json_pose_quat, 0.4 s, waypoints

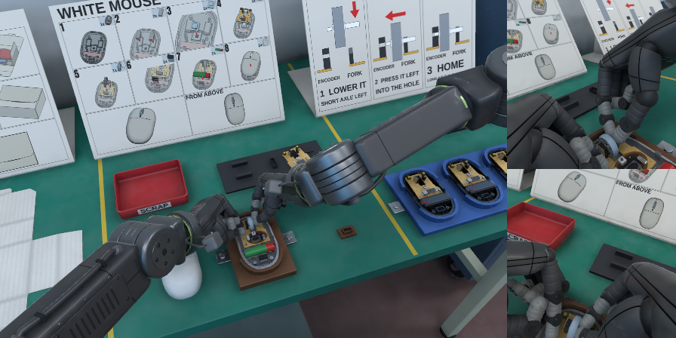R 474 63 44, -3 48 -87, 97 -19 -14, 0, tips 13 33 103, 14 43 102, 5 37 58, -8 35 51, -18 34 46. L 476 92 32, -19 -56 -81, -86 49 -14, 0, tips 18 -37 68, 16 -31 100, 6 -36 63, -8 -34 55, -19 -33 50. Camera 123 236 596, 60 -30 -74, -47 -88 -3
{"right": {"position": [0.474, 0.063, 0.044], "rotation": [0.206, -0.757, -0.603, -0.143], "gripper": 0.000, "thumb": [0.013, 0.033, 0.103], "index": [0.014, 0.043, 0.102], "middle": [0.005, 0.037, 0.058], "ring": [-0.008, 0.035, 0.051], "little": [-0.018, 0.034, 0.046]}, "left": {"position": [0.476, 0.092, 0.032], "rotation": [0.229, 0.458, -0.833, 0.209], "gripper": 0.000, "thumb": [0.018, -0.037, 0.068], "index": [0.016, -0.031, 0.100], "middle": [0.006, -0.036, 0.063], "ring": [-0.008, -0.034, 0.055], "little": [-0.019, -0.033, 0.050]}}

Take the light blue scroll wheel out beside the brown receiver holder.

{"right": {"position": [0.474, 0.064, 0.045], "rotation": [0.207, -0.757, -0.603, -0.142], "gripper": 0.016, "thumb": [0.013, 0.019, 0.105], "index": [0.012, 0.061, 0.105], "middle": [0.005, 0.036, 0.060], "ring": [-0.008, 0.035, 0.054], "little": [-0.018, 0.034, 0.048]}, "left": {"position": [0.475, 0.092, 0.027], "rotation": [0.229, 0.458, -0.834, 0.208], "thumb": [0.018, -0.038, 0.068], "index": [0.013, -0.038, 0.103], "ring": [-0.008, -0.034, 0.056], "little": [-0.019, -0.032, 0.050]}}
